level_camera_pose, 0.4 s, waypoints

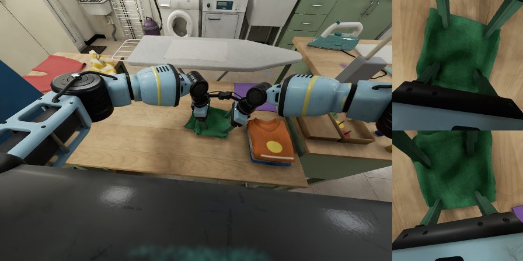R 144 507 366, -37 93 7, 20 0 98, 76. L 51 498 384, 25 97 1, -20 6 -98, 80. Base. Head 6 57. Camera 1329, 0 84 54, 100 0 0
R536627341463593507520500598076 L513625346525597501480506402080 B500500500 E500500

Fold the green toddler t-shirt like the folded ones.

L513626346
